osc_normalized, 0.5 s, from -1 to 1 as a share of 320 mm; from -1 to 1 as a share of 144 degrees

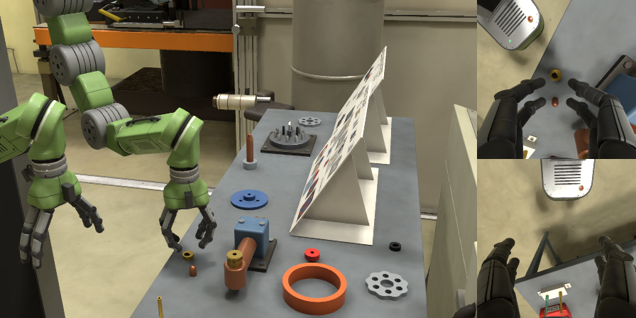R 374 -106 127, 0 0 -100, 0 100 0, 126, tips 18 -74 147, 18 74 147, -18 74 147, -18 -74 147. L 501 113 57, 0 -1 -100, 65 76 0, 34, tips 18 25 146, 18 -25 146, -18 -25 146, -18 25 147. Base. Camera 1186 -630 699, -54 74 -41, 81 58 -2

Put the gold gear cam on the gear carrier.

[0.000, 0.000, 0.000, 0.000, 0.000, 0.000, -1.00, 0.000, 0.000, 0.000, 0.000, 0.000, 0.000, 0.000, 0.000, 0.000, 0.000, 0.000, 0.000, 0.000, -0.009, -0.060, 0.003, 0.000, -0.016, 0.46, 0.000, 0.000, 0.000, 0.000, 0.000, 0.000, 0.000, 0.000, 0.000, 0.000, 0.000, 0.000, 0.000, 0.000, 0.000]
